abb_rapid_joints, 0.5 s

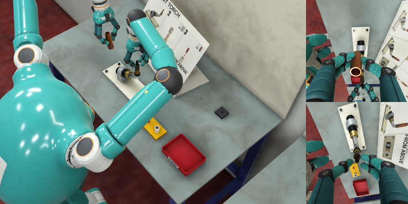R joints 139 33 -85 86 117 -87 87, 445 73 1019, 0 0 -100, 100 -10 0, 17, tips 0 -18 145, 12 17 147, -12 16 146. L joints 131 96 -86 118 -57 83 50, 414 243 1027, 0 -26 -97, 100 0 0, 14, tips 0 17 145, 12 -12 146, -12 -16 146. Torso joints 399. Base. Camera -132 -826 2233, 35 47 -81, 82 -57 2
T_ROB_R: MoveAbsJ [139.5,33.0,-85.2,85.6,116.7,-87.3,86.6], vmax, fine, tool0;
T_ROB_R: g_MoveTo 17.5;
T_ROB_R: Set_thumb [0.0,-18.1,145.5];
T_ROB_R: Set_index [11.5,16.8,146.6];
T_ROB_R: Set_middle [-11.5,16.1,146.2];
T_ROB_L: MoveAbsJ [131.2,96.4,-86.3,118.3,-56.8,83.3,50.0], vmax, fine, tool0;
T_ROB_L: g_MoveTo 13.5;
T_ROB_L: Set_thumb [0.0,16.6,144.8];
T_ROB_L: Set_index [11.5,-12.5,145.8];
T_ROB_L: Set_middle [-11.5,-15.6,145.9];
Set_torso [398.5];
Set_base [0.0,0.0,0.0];

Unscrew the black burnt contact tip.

T_ROB_R: MoveAbsJ [142.4,32.6,-90.7,85.5,120.9,-83.4,129.9], vmax, fine, tool0;
T_ROB_R: Set_thumb [0.0,-18.5,145.6];
T_ROB_R: Set_index [11.5,16.7,147.1];
T_ROB_R: Set_middle [-11.5,15.9,145.9];
T_ROB_L: MoveAbsJ [130.5,96.2,-86.8,118.4,-57.2,82.6,49.8], vmax, fine, tool0;
T_ROB_L: g_MoveTo 0.1;
T_ROB_L: Set_thumb [0.0,-14.3,127.9];
T_ROB_L: Set_index [11.5,9.5,135.6];
T_ROB_L: Set_middle [-11.5,12.6,131.8];
Set_torso [402.2];
